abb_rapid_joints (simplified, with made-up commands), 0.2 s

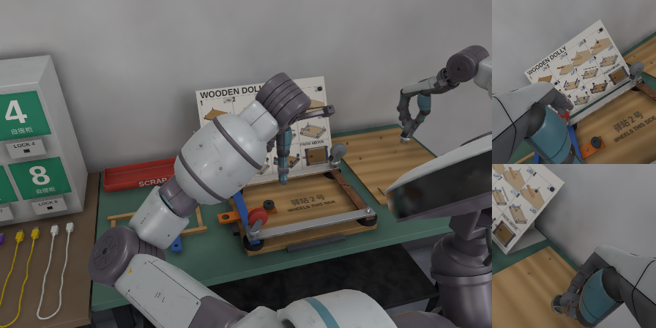R joints 136 63 -93 87 89 -60 9, 865 -427 150, -1 1 -100, 96 27 -1, 12, tips 22 40 153, 29 71 154, 5 73 155. L joints 106 33 -45 122 52 -115 61, 688 86 212, 0 0 -100, -100 0 0, 119, tips 21 14 152, 30 -130 154, 6 -130 154. Torso joints 277. Base. Camera -89 341 771, 80 -19 -57, -25 -97 -3
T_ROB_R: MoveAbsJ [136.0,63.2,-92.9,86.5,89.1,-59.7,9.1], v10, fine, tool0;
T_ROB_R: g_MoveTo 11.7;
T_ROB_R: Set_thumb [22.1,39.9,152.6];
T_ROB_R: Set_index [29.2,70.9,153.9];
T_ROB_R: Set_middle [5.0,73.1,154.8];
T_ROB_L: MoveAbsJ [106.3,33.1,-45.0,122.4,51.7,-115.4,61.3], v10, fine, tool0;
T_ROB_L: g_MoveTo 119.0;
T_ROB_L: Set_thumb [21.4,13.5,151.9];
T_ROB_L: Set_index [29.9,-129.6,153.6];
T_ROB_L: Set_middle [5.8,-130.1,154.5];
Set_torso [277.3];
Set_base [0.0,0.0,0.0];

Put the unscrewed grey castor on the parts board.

T_ROB_R: MoveAbsJ [135.8,61.6,-94.1,85.6,81.7,-59.4,20.7], v150, fine, tool0;
T_ROB_R: g_MoveTo 0.0;
T_ROB_R: Set_thumb [24.2,64.2,144.2];
T_ROB_R: Set_index [29.4,56.2,148.0];
T_ROB_R: Set_middle [6.4,61.1,148.7];
Set_base [0.1,-0.2,0.0];
